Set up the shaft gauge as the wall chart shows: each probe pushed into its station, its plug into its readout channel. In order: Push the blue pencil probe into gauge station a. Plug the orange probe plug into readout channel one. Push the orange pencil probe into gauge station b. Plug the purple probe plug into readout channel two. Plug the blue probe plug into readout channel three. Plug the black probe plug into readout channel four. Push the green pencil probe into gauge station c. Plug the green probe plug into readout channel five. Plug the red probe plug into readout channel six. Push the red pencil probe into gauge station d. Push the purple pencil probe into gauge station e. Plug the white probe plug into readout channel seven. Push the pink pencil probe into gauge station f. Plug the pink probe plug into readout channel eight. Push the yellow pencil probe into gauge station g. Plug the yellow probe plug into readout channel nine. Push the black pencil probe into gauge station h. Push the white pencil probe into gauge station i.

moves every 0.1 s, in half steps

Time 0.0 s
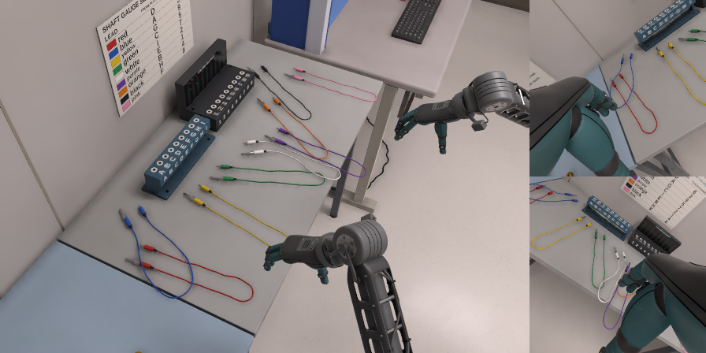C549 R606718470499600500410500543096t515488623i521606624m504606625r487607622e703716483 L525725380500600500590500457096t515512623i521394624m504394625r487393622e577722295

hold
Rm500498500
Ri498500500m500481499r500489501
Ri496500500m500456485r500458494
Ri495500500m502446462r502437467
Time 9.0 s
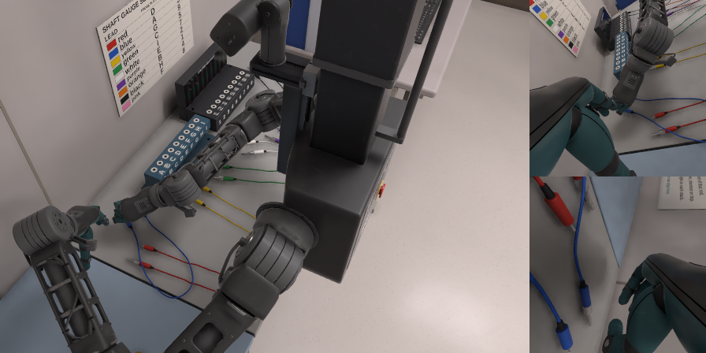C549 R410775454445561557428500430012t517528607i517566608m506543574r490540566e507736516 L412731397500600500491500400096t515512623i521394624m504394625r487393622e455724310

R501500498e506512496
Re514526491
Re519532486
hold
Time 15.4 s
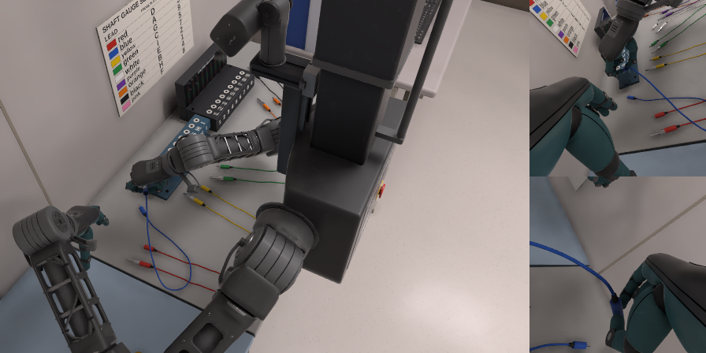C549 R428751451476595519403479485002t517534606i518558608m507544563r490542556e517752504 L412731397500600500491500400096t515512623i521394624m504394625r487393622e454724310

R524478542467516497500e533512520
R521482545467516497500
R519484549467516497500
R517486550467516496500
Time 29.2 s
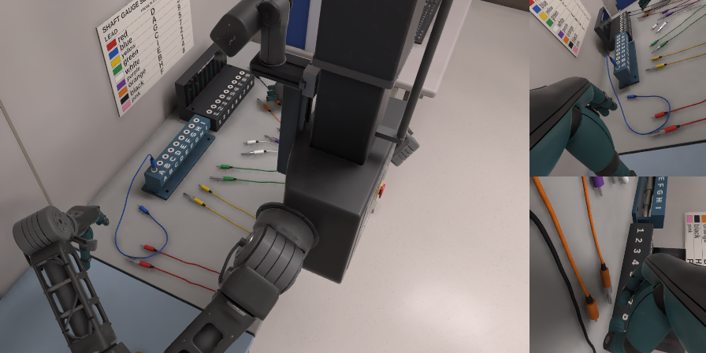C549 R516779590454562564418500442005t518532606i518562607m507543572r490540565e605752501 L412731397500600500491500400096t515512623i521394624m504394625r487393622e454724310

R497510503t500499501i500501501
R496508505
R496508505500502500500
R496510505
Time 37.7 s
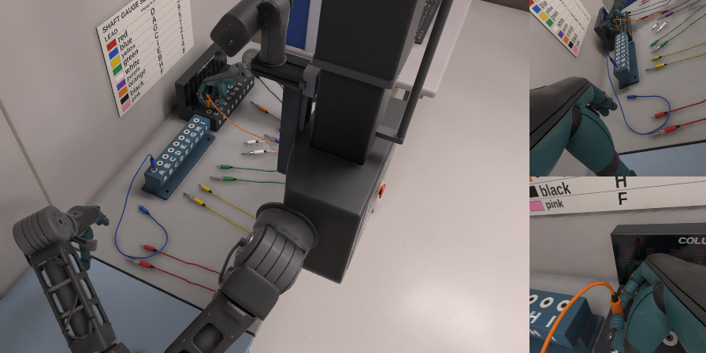C549 R460768556470576442410498543002t518534606i518558608m507545563r490544555e574746532 L412731397500600500491500400096t515512623i521394624m504394625r487393622e454724310

R502510501499500502500
R500510500
R501508498
R501504498
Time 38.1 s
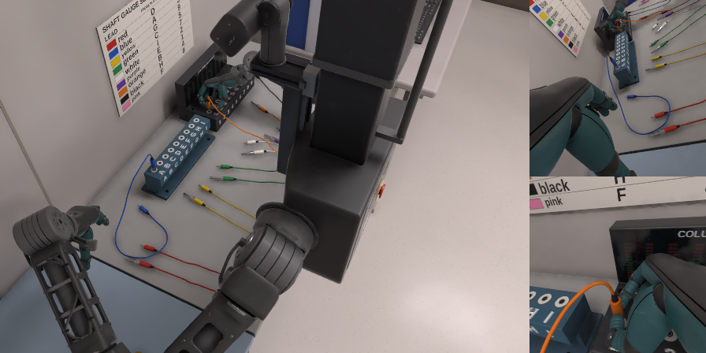C549 R460770556470575442410497543002t518534606i518558608m507545563r490544555e575747531 L412731397500600500491500400096t515512623i521394624m504394625r487393622e454724310

R500504500
R500506500
R500506500
R500506500
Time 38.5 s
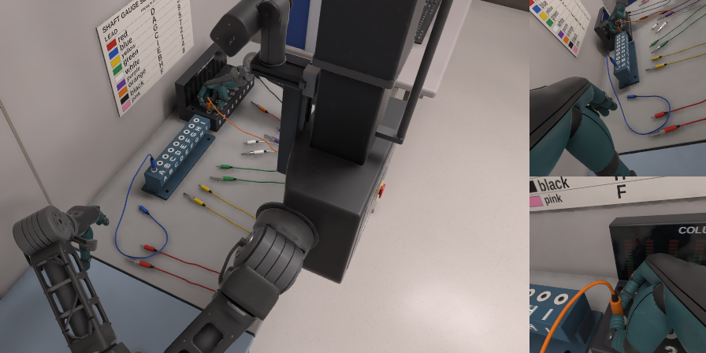C549 R460771556470575442410497543002t518534606i518558608m507545563r490544555e575747531 L412731397500600500491500400096t515512623i521394624m504394625r487393622e454724310

R500508500
R500510500
R500512500t501510496i502490495
R500500500t501512494i503489493
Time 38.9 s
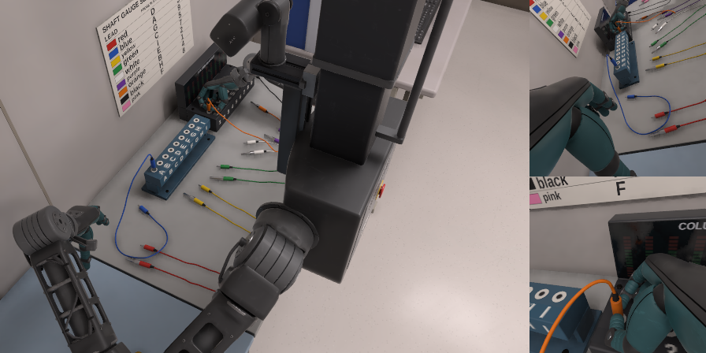C549 R460772556470575442410497543002t518534606i518557608m507545563r490544555e575747530 L412731397500600500491500400096t515512623i521394624m504394625r487393622e454724310

Rt501513494i503488493
Rt501513493
hold
Rt503513493
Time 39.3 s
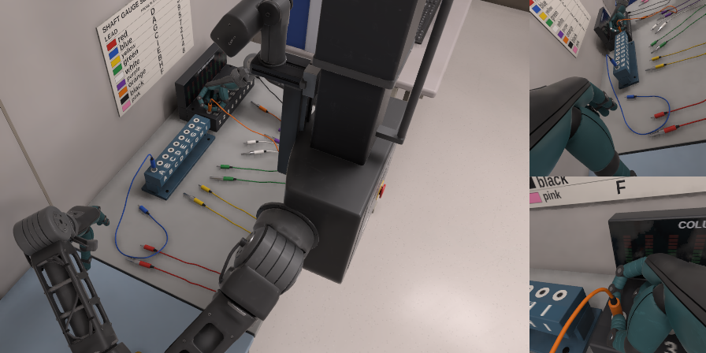C549 R461772556470576442410498543000t516535606i527554607m507545563r490544555e575747530 L412731397500600500491500400096t515512623i521394624m504394625r487393622e454724310

hold
Rt504514493i494490494
Rt505516491i495489492
Rt505517490i496487490
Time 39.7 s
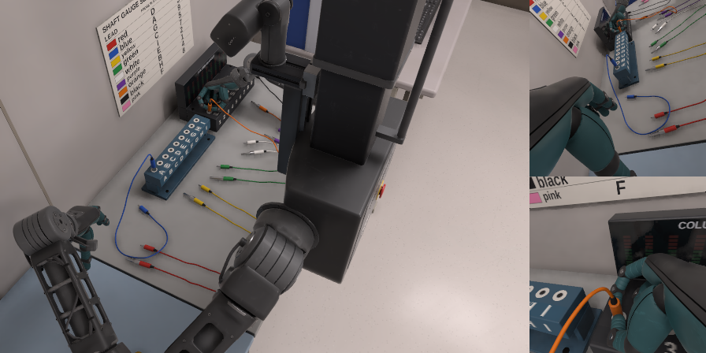C549 R460772556470576442410497543001t516535606i523556609m507545563r490544555e575747530 L412731397500600500491500400096t515512623i521394624m504394625r487393622e454724310

hold
Rt502517490
R504504500t501513493i503488493
R504508500t501514492i503487492
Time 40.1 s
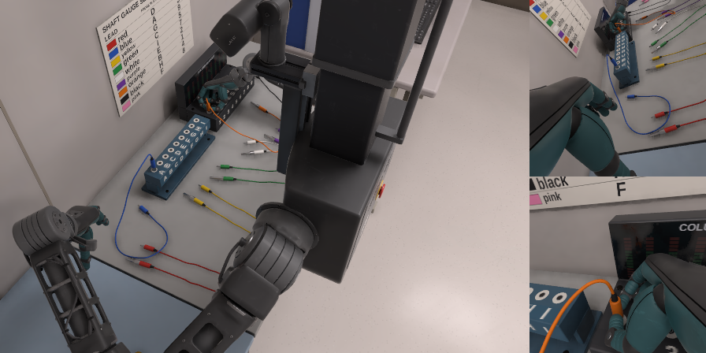C549 R460772556470575442410497543002t518534607i518557608m507545563r490544555e575747530 L412731397500600500491500400096t515512623i521394624m504394625r487393622e454724310

R505512498t501516491i503486491
R505516498t501517489i503485490
R506518496t501517490
R506518496
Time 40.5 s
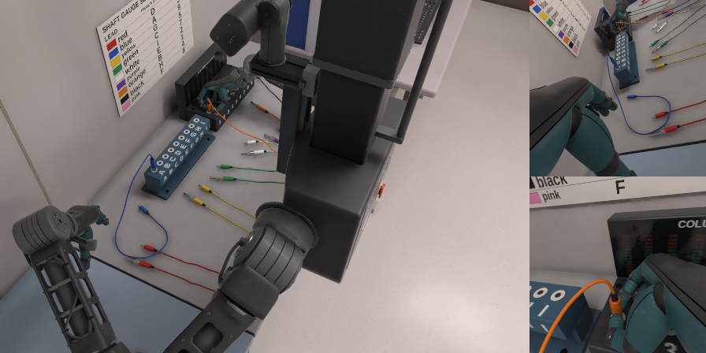C549 R460773556469576442410496543001t518534607i519557608m507545563r490544555e575748530 L412731397500600500491500400096t515512623i521394624m504394625r487393622e454724310

R506522496
R506526496
hold
hold
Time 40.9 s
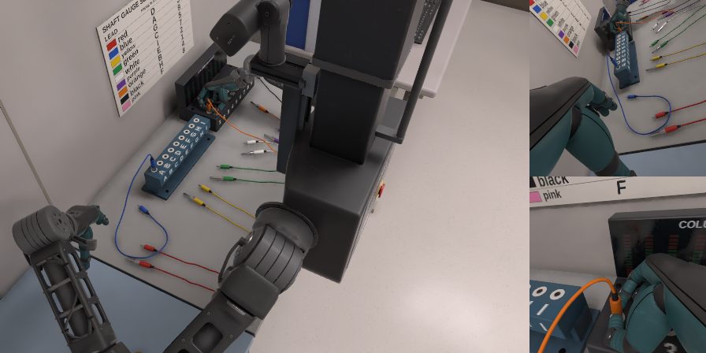C549 R460773556469576443410495543001t519534607i520556608m507545563r490543555e575748530 L411731397500600500491500400096t515512623i521394624m504394625r487393622e455724310

hold
hold
hold
hold
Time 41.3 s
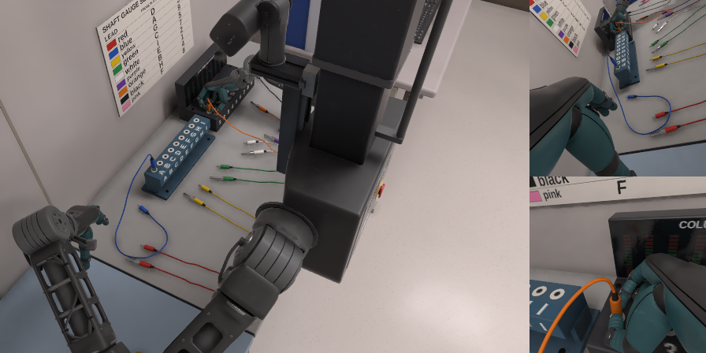C549 R460773556469576444410495543001t519534607i520556608m507545563r490543555e575748530 L411731397500600500491500400096t515512623i521394624m504394625r487393622e454724310

hold
hold
hold
hold
